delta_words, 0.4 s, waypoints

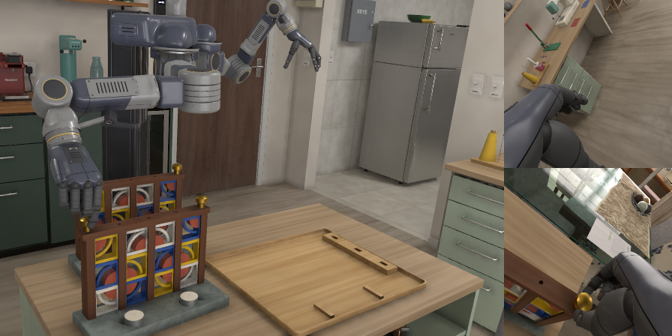R -279 374 861, 1 100 0, 64 -1 -77, 10, tips 15 29 125, 15 64 125, 7 44 75, -9 40 68, -20 39 61. L 200 159 1933, 0 100 0, -100 0 9, 96, tips 15 12 123, 21 -106 124, 4 -106 125, -13 -107 122, -28 -104 102. Base. Camera 604, 2 28 96, 100 -7 0

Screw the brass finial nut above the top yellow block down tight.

R away 1 open 7t495496500i506505500m500500499r500500500l499500499 L right 0 tipaway 0 B500500500
